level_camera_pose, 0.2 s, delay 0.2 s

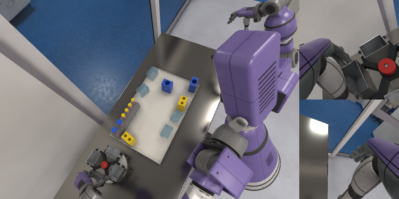R 410 747 748, 0 100 0, -56 0 83, 96, tips 15 -12 123, 21 106 124, 4 106 125, -12 107 122. L -363 859 -17, 1 100 1, 88 0 -47, 64, tips 14 -7 125, 24 -86 126, 6 -86 125, -10 -42 56. Base. Camera 1030, -10 91 41, 99 11 0
R603687437500600500444500583096t500500500i500500500m500500500r500500500 L409715246501600501588500453064t500500500i500500500m500500500r500500500 B500500500

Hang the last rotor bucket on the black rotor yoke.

L410722246500600502589501454049t502470496i499514499m500515497r500500501
